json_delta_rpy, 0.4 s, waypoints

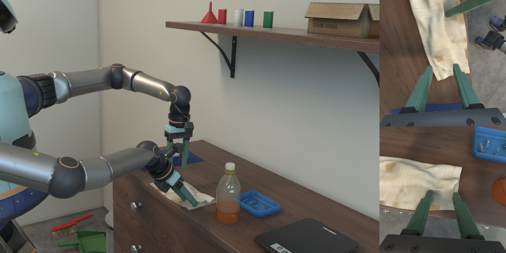R 517 229 17, 42 49 -77, 76 -65 1, 40. L 454 346 73, -1 -1 -100, -78 -63 2, 40. Camera 727 -935 581, -17 95 -28, 98 19 3

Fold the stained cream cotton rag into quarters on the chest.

{"right": {"position": {"x": -0.1, "y": 0.0, "z": -1.9}, "rotation": {"roll": -0.2, "pitch": 0.1, "yaw": 0.0}}, "left": {"position": {"x": 22.5, "y": -7.9, "z": -1.0}, "rotation": {"roll": 0.1, "pitch": 0.2, "yaw": 28.2}}}
